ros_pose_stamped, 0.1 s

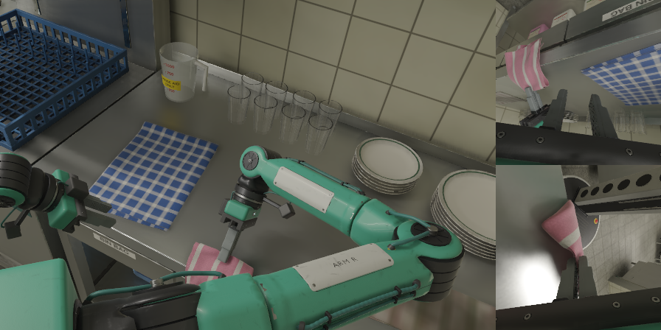R 349 -416 45, -47 48 -74, -53 52 67, 3. L 454 -192 120, 8 -69 -72, 99 10 1, 31. Camera -153 -229 831, 66 -28 -69, -31 -95 9
right_pose: {position: {x: 0.3491, y: -0.4157, z: 0.0454}, orientation: {x: 0.359, y: -0.861, z: -0.333, w: 0.137}}
right_gripper: {position: 0.0033}
left_pose: {position: {x: 0.4544, y: -0.1925, z: 0.1197}, orientation: {x: 0.623, y: 0.688, z: -0.246, w: 0.279}}
left_gripper: {position: 0.0306}

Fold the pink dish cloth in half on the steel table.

right_pose: {position: {x: 0.3713, y: -0.4381, z: 0.0408}, orientation: {x: 0.355, y: -0.852, z: -0.356, w: 0.147}}
right_gripper: {position: 0.0023}
